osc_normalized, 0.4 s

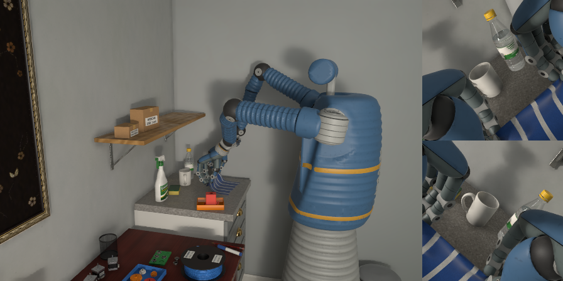R 686 -450 947, 1 0 -100, 99 15 1, 0, tips 27 66 195, 38 88 199, 7 83 197, -22 83 194. L 686 -258 944, 1 0 -100, -98 21 -1, 0, tips 27 -65 196, 37 -88 199, 7 -84 197, -22 -84 194. Camera 128 1709 1637, 26 -94 -21, -96 -27 0

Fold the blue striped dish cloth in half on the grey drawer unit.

[-0.118, -0.002, 0.092, 0.000, 0.000, 0.000, 1.00, 0.000, 0.000, 0.000, 0.000, 0.000, 0.000, 0.000, 0.000, 0.000, 0.000, 0.000, 0.000, -0.121, -0.004, 0.096, 0.000, 0.000, 0.000, 0.99, 0.000, 0.000, 0.000, 0.000, 0.000, 0.000, 0.000, 0.000, 0.000, 0.000, 0.000, 0.000]
